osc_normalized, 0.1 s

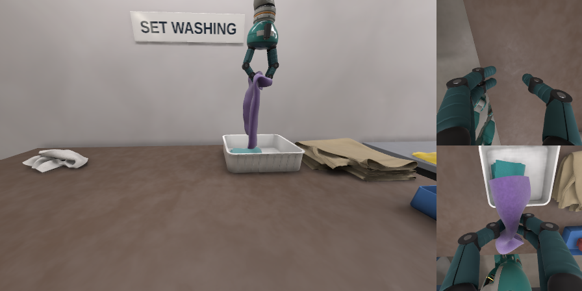R 469 -500 319, 0 0 -100, -63 -78 0, 7, tips 0 -12 143, 12 12 146, -12 13 146. L 604 258 217, 20 3 -98, 64 -76 11, 44, tips 0 31 145, 12 -30 147, -12 -30 147. Base. Head -42 20. Camera 177 -62 281, 70 -63 -34, -67 -74 0

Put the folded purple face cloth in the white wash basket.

[-0.017, 0.120, -0.003, 0.000, 0.000, 0.000, 1.00, 0.000, 0.000, 0.000, 0.000, 0.000, 0.000, 0.000, 0.000, 0.000, 0.000, 0.000, 0.000, 0.000, 0.000, 0.000, 0.30, 0.000, 0.000, 0.000, 0.000, 0.000, 0.000, 0.000, 0.000, 0.000, 0.000, 0.000, 0.000, 0.000, 0.000]
